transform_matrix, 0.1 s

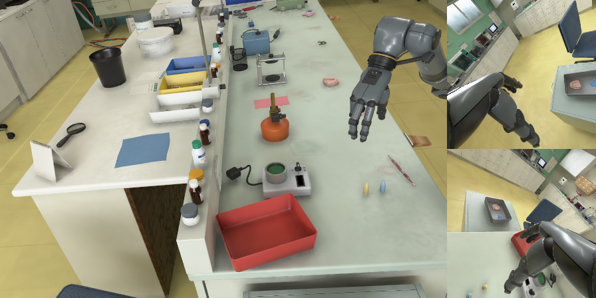R 350 -507 269, 0 0 -100, 100 2 0, 95, tips 17 -9 123, 29 101 125, 6 103 125, -13 40 67. L 607 -13 417, 0 0 -100, -100 0 0, 96, tips 17 13 122, 29 -106 123, 6 -107 125, -18 -107 121. Camera 1103 -117 792, -50 -66 -56, -73 67 -14
right matrix: -0.024 1.000 -0.001 0.350 1.000 0.024 0.000 -0.507 0.000 -0.001 -1.000 0.269; gripper: 0.095; thumb: 0.017 -0.009 0.123; index: 0.029 0.101 0.125; middle: 0.006 0.103 0.125; ring: -0.013 0.040 0.067
left matrix: 0.000 -1.000 -0.001 0.607 -1.000 0.000 0.000 -0.013 0.000 0.001 -1.000 0.417; gripper: 0.096; thumb: 0.017 0.013 0.122; index: 0.029 -0.106 0.123; middle: 0.006 -0.107 0.125; ring: -0.018 -0.107 0.121

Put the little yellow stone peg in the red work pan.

right matrix: -0.078 0.997 -0.001 0.338 0.997 0.078 0.000 -0.517 0.001 -0.001 -1.000 0.230; gripper: 0.072; thumb: 0.017 0.003 0.124; index: 0.028 0.089 0.125; middle: 0.006 0.090 0.125
left matrix: 0.001 -1.000 -0.001 0.606 -1.000 -0.001 0.000 -0.014 0.000 0.001 -1.000 0.417
